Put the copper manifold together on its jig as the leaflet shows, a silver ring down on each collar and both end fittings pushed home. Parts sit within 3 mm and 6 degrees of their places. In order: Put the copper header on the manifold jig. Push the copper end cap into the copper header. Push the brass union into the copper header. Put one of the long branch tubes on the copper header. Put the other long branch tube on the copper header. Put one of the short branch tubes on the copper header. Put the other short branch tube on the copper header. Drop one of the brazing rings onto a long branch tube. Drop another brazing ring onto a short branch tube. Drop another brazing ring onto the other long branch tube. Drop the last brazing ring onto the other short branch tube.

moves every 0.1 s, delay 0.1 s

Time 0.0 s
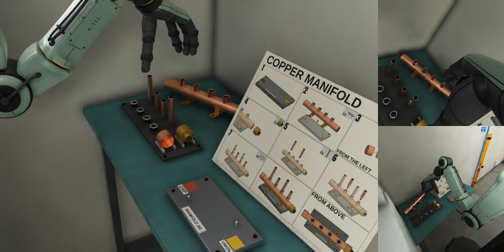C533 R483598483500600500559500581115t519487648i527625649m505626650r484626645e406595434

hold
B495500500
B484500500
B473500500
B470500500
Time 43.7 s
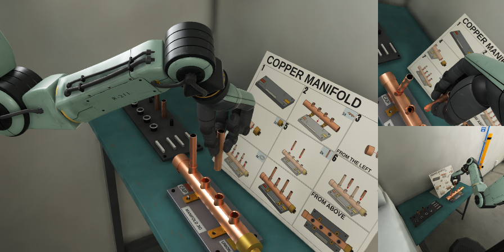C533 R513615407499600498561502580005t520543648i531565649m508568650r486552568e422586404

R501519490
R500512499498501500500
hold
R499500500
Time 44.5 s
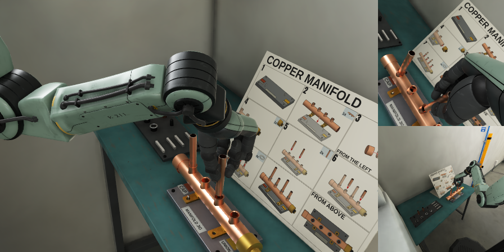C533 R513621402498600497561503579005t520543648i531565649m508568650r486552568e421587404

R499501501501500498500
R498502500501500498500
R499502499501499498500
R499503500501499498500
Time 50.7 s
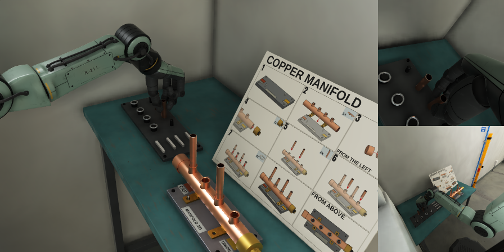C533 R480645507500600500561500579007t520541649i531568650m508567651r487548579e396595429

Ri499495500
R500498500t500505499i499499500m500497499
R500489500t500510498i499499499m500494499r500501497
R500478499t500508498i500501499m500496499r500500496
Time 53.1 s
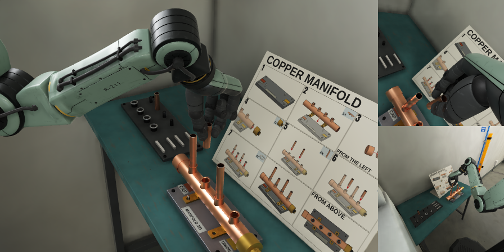C533 R507614418499600500561500579005t520543649i531568650m508566651r486551568e416589409

R498534487t499508497
R499526497
R500514501
Rt499507498m500496498
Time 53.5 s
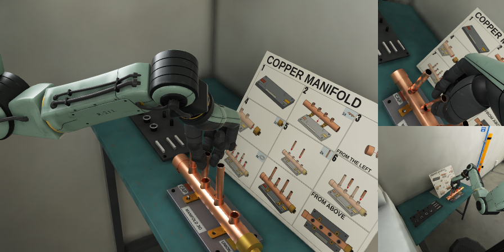C533 R507625415498600500561501579005t520543648i531568650m508566651r486551568e413590409

Rt499506499i499497499
Rt499505499i500498499
Rt499506498r500500501
R499501500500500499500
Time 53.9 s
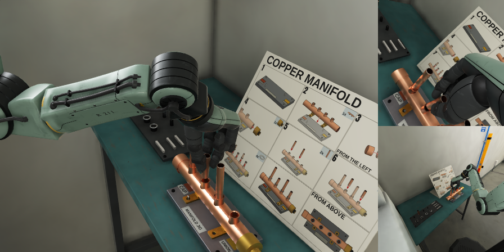C533 R507625415498600500561501579005t520542649i531567650m508566651r486551568e413590409

R499501500500500497500
R499501500500500497500
R499500500500500497500
R499501500500500497500
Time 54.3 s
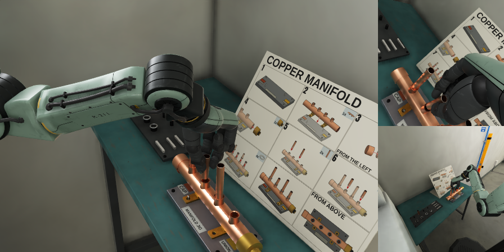C533 R506626415503600500561499579005t520542648i531567650m508566651r486551569e411591410

R499502500500500497500
R499502500500500498500
R499503500500500498500
R500505500
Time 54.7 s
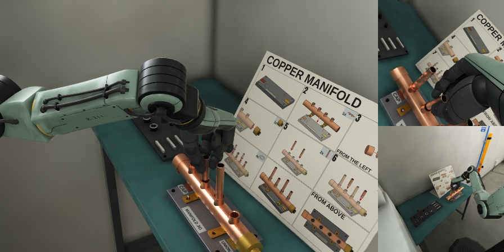C533 R506627414506600500561496579005t520542648i531567650m508566651r486551569e408592410

R500507500
R500509500t499507498i499497499r500500499
R500509500
R499505500m500495498
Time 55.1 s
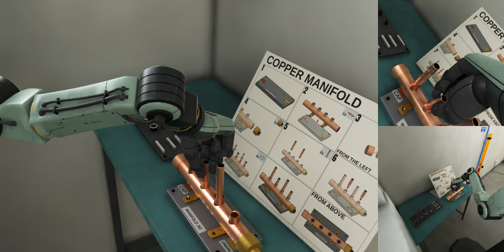C533 R506630414507600500561496579005t519542648i531567650m508566651r486551568e407592410

R499502500
hold
hold
Rt500506498i499498499m500496498
Rt500502500i500499500m500499500
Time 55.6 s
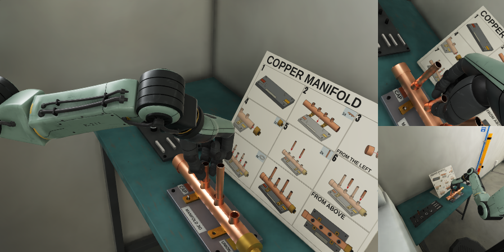C533 R506631414507600500561496579005t519542648i531567650m508566651r486551568e407592410

R500501500500501500500t500499500i500501500m500501500
hold
Rt500499500i500501500m500501500
R500500500t500499500i500501500m500501500
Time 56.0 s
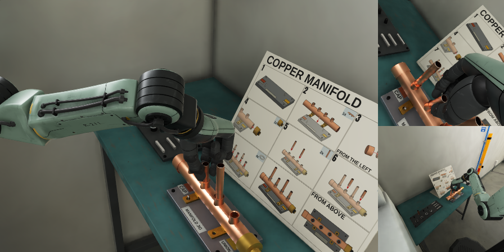C533 R506631414507600500561496579008t519541649i531568650m508567651r486551568e407592410

R500498500t500497500i500504500m500503500
R500488500t500493500i500508500m500509499r500499503
R500476501500499500500t500493500i500508500m500511499r500498507
R498464505t500496500m500508499r500497508
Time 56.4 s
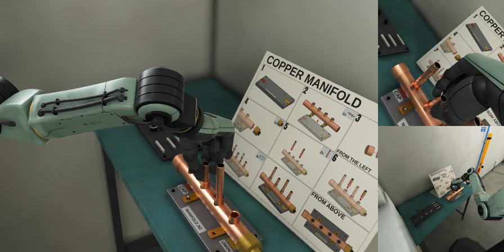C533 R506627414507600500561496579018t519536649i531574650m508573650r487551569e408592410

R496457512m500503500r500498508
R492464527
R488479542501500501500r500500503
R485495550501500502500
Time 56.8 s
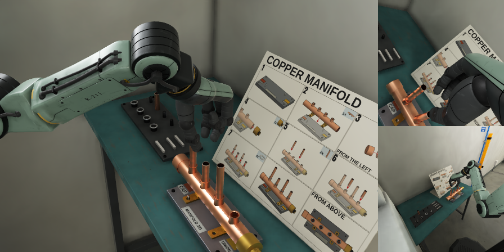C533 R503612423507600500561496579025t519534649i531578650m508578650r487548578e408592413

R484505552r500500501
R484510552500500501500
R484510551
R485510550501500501500
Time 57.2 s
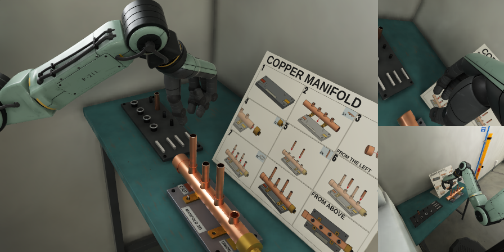C533 R496614446505600499561498579025t519534649i531578650m508578650r487548579e401594419

R485510551
R484510552501500501500
R484510551
R484509551501499501500
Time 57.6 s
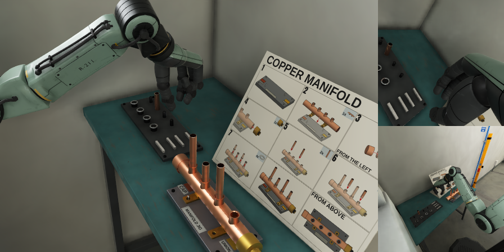C533 R489618468503600499561499579025t519534649i531578650m508578650r487548579e396595423

R484509551
R485510551
R485510551501500501500
R485509551
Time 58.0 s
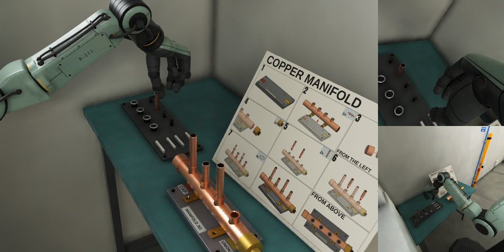C533 R482623491502600499561500579025t519534649i531578650m508578650r487548579e396595427

R485510551
R486515548501500501500
R487520543
R492524528
